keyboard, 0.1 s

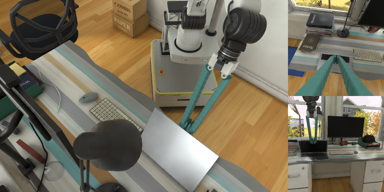R 178 787 431, -29 90 -32, -73 0 68, 0. Camera 976, 0 81 59, 100 0 0

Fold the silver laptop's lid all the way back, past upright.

> a10 r5 s10
